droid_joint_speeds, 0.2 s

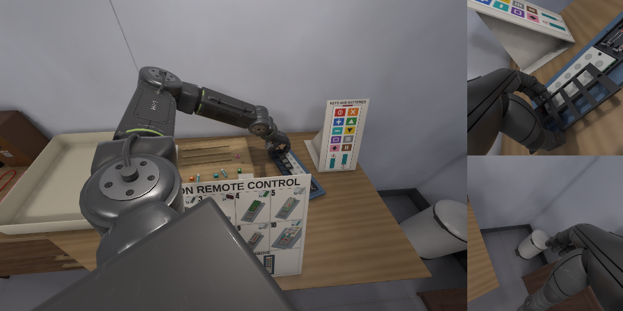R joints 123 49 -98 114 83 -81 66, 506 -160 380, 0 0 -100, 100 0 0, 81, tips 13 -10 103, 18 89 104, 3 89 105, -11 90 102, -24 88 86. L joints 81 70 -108 98 67 -29 23, 527 340 55, -1 0 -100, -95 31 1, 45, tips 13 -10 104, 21 -68 105, 5 -68 105, -9 -34 48, -18 -35 43. Torso joints 693. Base. Head 53 49. Camera 101 63 599, 39 52 -76, 80 -61 0

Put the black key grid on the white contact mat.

[0.00, 0.00, 0.00, 0.01, 0.00, 0.00, 0.01, 0.00, 0.000, 0.000, 0.000, 0.000, 0.000, 0.000, 0.000, 0.000, 0.000, 0.000, 0.000, 0.000, 0.000, 0.000, 0.000, -0.13, -0.32, 0.11, -0.17, -0.31, -0.08, 0.43, 0.62, 0.000, 0.000, 0.000, 0.000, 0.000, 0.000, 0.000, 0.000, 0.000, 0.001, -0.004, -0.005, -0.002, -0.005, 0.001, 0.000, 0.000, 0.000, 0.00, 0.00, 0.00]
